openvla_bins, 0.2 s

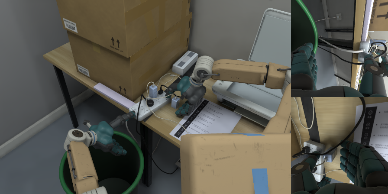R 171 36 1178, -22 56 80, 74 62 -24, 66, tips 0 -78 180, 43 13 184, 14 13 184, -14 13 184, -43 13 184. L -104 163 1164, 64 -3 77, 37 -86 -35, 156, tips 0 96 180, 43 -93 183, 14 -93 183, -14 -93 183, -43 -93 183. Camera 1632, -1 -72 -69

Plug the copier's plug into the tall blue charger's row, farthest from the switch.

128 128 128 128 128 128 97 128 135 128 128 122 126 128 122 126 128 122 126 128 122 126 128 128 128 128 128 128 255 128 128 128 128 128 128 128 128 128 128 128 128 128 128 128
